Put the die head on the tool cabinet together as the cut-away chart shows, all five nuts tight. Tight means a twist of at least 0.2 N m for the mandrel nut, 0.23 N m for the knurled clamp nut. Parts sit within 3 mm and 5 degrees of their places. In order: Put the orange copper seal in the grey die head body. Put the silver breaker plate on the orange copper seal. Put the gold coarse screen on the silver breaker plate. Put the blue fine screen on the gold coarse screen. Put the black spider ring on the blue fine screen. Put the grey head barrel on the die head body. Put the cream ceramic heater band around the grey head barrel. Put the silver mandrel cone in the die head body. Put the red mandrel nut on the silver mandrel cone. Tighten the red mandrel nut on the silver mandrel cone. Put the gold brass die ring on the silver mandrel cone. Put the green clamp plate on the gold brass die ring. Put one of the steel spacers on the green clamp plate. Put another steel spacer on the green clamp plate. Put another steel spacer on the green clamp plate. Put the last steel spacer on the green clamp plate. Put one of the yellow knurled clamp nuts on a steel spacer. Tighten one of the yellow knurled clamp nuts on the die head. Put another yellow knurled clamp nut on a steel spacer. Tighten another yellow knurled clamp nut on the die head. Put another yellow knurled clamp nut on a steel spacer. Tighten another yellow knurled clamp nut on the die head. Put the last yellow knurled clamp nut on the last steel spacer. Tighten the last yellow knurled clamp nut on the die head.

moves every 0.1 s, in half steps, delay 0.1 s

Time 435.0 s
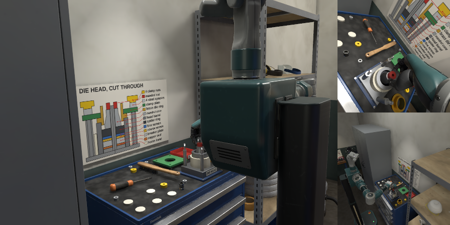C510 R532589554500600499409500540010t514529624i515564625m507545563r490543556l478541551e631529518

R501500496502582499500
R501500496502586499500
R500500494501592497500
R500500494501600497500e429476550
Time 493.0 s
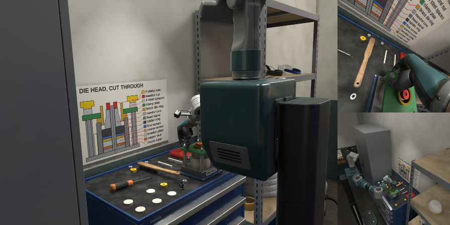C510 R514590554500600501451499587015t515525624i515568626m507544570r490541563l478539557e609528532

R501464496502502499500m500500502r500500502
R498454484502518499500t500502500m500500502
R496464461500542500500t500504500m500500502l500500501e461484514
R493480439498564501500i500501500m500500502e432482525
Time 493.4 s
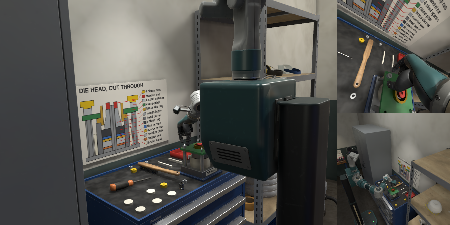C510 R515585553500600502455498590019t515521625i515568626m506544572r490541565l479539559e609527532

R491490429498578501500m500500502
R490504425499584498500
R491522424499584498500e382500522
R494552432499576498500t500499500e387492512
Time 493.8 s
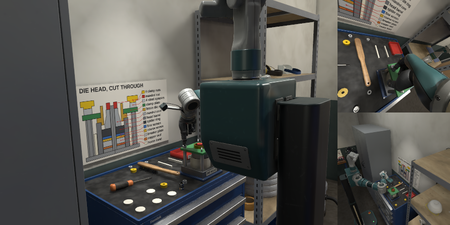C510 R513583538500600500513500599016t515525625i515569626m506544574r490541566l479539560e584525539

R496582444499560498500e406506505
R499602462499542498500e432536501
R501608478500522500500e461550499
R503594490500508500500
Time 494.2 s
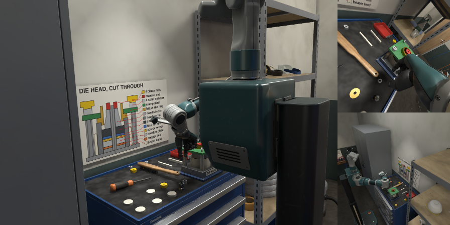C510 R512598529500600500548500588017t515524625i515569626m506544574r490541566l479539560e571527539

R501568496
R499542496
R499522496
R499508496
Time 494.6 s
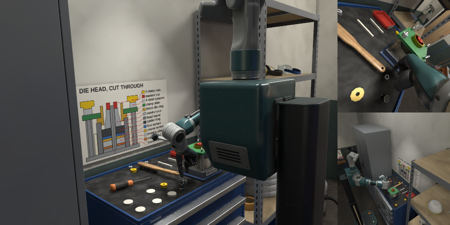C510 R512614528500600500551500586017t515524625i515569626m506544574r490541566l479539560e567536539

hold
hold
R500514500
R498526501
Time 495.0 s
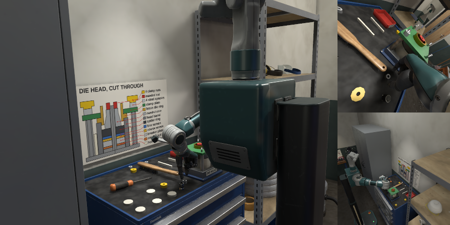C510 R512615528500600500551500586017t515524625i515569626m506544574r490541566l479539560e567536539

R497532499
R499526498t500505500i500496500
R501518497t500507500i500494500
R501508497t500507500i500494500
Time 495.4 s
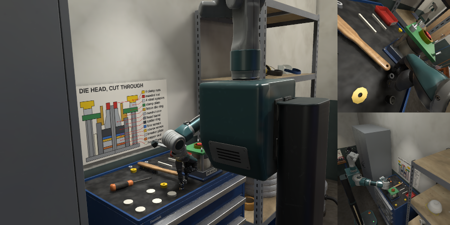C510 R512620528500600500551500586016t515525625i515568626m506544574r490541566l479539560e566539538

Rt500507499i500493499
Rt500507499i500493499
Rt500506500i501494500
Rt500504499i500496499
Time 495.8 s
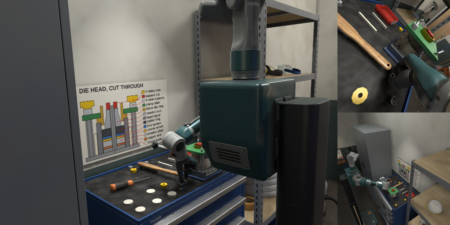C510 R512622528500600500551500586005t515532625i515561626m506544574r490541566l479539560e566540538

R501496496t501509497i501492497m500500498r500500498l500500498
R501480496t501512495i502489495m500500497r500500497l501500497e503482503
R499456496i502489496m500500497
R499426496t501513496i502488496m500500497r500500497l501501497
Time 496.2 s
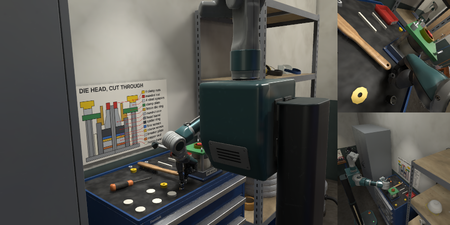C510 R512620528500600500551500586004t515533625i516560625m506544572r490541564l479539558e566538538

R502402493m500500497r500500497
R505386496m500500497l500500498e525446506
R513386500m500500497r500500497l500500498e530426502
R536398512e554412497
